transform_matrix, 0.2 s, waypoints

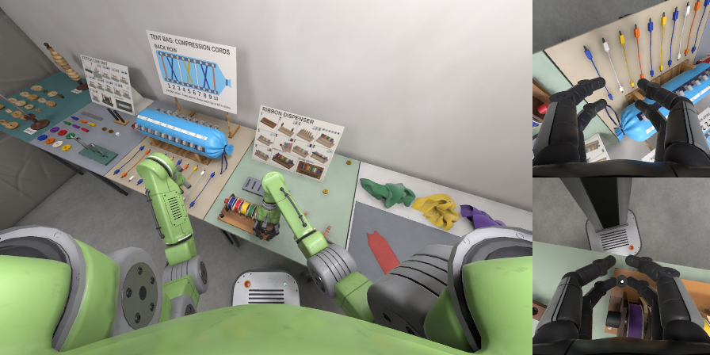R 303 4 74, -46 10 -88, 21 98 0, 12, tips 18 -14 147, 18 14 146, -18 14 147, -18 -14 147. L 486 367 198, 40 25 -88, 58 67 45, 44, tips 18 30 147, 18 -30 147, -18 -30 147, -18 30 147. Base. Head 0 57. Camera 102 1 823, 54 0 -84, 0 -100 0
right matrix: -0.863 0.206 -0.461 0.303 0.180 0.979 0.101 0.004 0.472 0.005 -0.882 0.074; gripper: 0.012; thumb: 0.018 -0.014 0.147; index: 0.018 0.014 0.146; middle: -0.018 0.014 0.147; ring: -0.018 -0.014 0.147
left matrix: -0.708 0.584 0.396 0.486 0.695 0.673 0.251 0.367 -0.120 0.454 -0.883 0.198; gripper: 0.044; thumb: 0.018 0.030 0.147; index: 0.018 -0.030 0.147; middle: -0.018 -0.030 0.147; ring: -0.018 0.030 0.147
base: 0.000 0.000 0.000
head: 0.002 0.999

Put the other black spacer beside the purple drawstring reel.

right matrix: -0.864 0.207 -0.459 0.303 0.180 0.978 0.102 0.004 0.471 0.006 -0.882 0.065; thumb: 0.018 -0.015 0.147; middle: -0.018 0.008 0.144; ring: -0.018 -0.008 0.145
left matrix: -0.708 0.584 0.396 0.486 0.696 0.673 0.252 0.367 -0.119 0.454 -0.883 0.198; thumb: 0.018 0.029 0.147
head: -0.001 0.999
